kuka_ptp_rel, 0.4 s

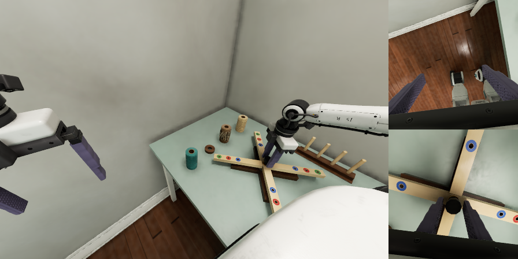R joints 63 102 -79 112 -91 73 -46, 297 -514 88, 0 0 -100, -84 54 0, 44. L joints 119 36 -98 107 -65 92 -110, 399 131 297, 0 0 -100, 0 -100 0, 128. Torso joints 346. Base. Head -30 39. Camera 144 -43 566, 67 -39 -63, -50 -87 0

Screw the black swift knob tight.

R: PTP_REL {A1 5.49, A2 -0.04, A3 -5.72, A4 0.04, A5 -1.26, A6 -0.10, A7 -47.93}
L: PTP_REL {A1 -0.49, A2 0.15, A3 -0.35, A4 0.59, A5 -0.59, A6 -0.65, A7 0.24}
SET_torso({t1 6.0})
